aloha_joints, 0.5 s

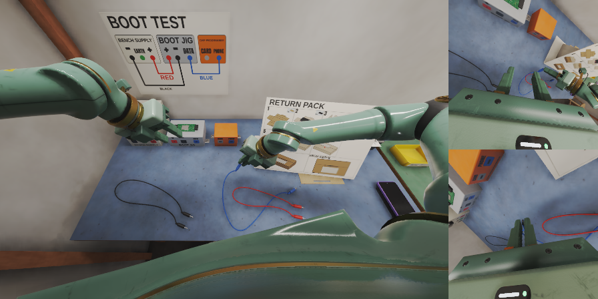R joints 78 57 -103 127 -141 57 -78, 384 -148 114, 24 38 -89, -54 -71 -45, 7. L joints 108 42 -103 123 104 -65 96, 423 68 277, 21 -41 -89, -13 -91 39, 38. Torso joints 375. Base. Head -13 55. Camera 124 -16 601, 56 -13 -82, -22 -97 0
[1.880, 0.730, -1.794, 2.148, 1.811, -1.136, 1.678, 0.34, 1.356, 0.988, -1.802, 2.220, -2.464, 0.998, -1.359, 0.06, 0.375, 0.000, 0.000, 0.000, -0.226, 0.961]

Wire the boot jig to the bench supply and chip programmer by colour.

[1.665, 0.761, -1.805, 2.196, 1.425, -0.958, 1.718, 0.25, 1.286, 0.899, -1.753, 2.047, -2.265, 0.650, -1.538, 0.00, 0.375, 0.000, 0.000, 0.000, -0.226, 0.960]
